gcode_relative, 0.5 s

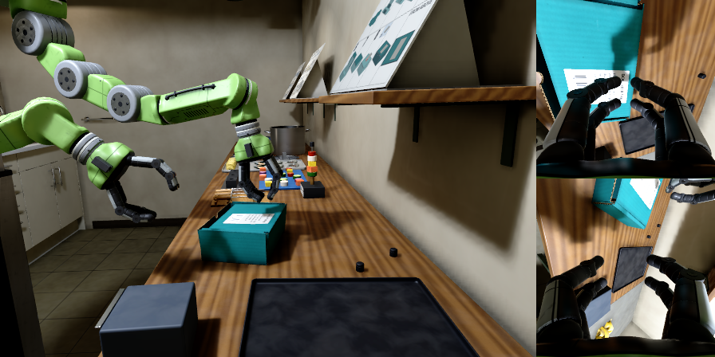R 588 -2 177, 70 31 -64, 51 41 75, 59, tips 18 -38 147, 18 37 146, -18 37 146, -18 -37 146. L 714 237 136, 21 4 -98, 96 19 22, 12, tips 18 14 146, 18 -14 147, -18 -14 146, -18 15 146. Base. Camera 1040 -555 361, -36 91 -21, 93 36 -3

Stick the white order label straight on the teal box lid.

T1 G91 G1 X-0.2 Y-0.3 Z0.1 A0.0 B0.0 C0.0 S59.5
T2 G91 G1 X13.9 Y-14.9 Z-41.1 A0.2 B0.0 C-1.5 S0.0
T2 M100 (thumb) 0.0 -7.8 0.0
T2 M100 (index) 0.0 6.6 0.1
T2 M100 (middle) 0.0 6.6 0.1
T2 M100 (ring) 0.0 -6.8 0.1
